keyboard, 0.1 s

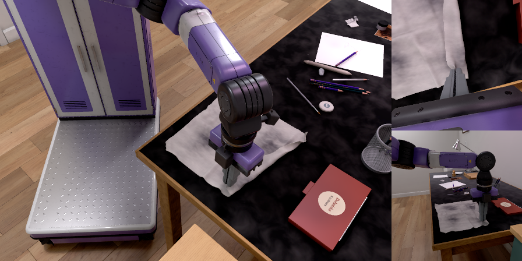R 87 653 401, 0 100 0, 68 0 -73, 2. Camera 1436, 1 77 64, 100 -1 0

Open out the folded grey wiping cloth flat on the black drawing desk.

> d1 r5 s4 e1
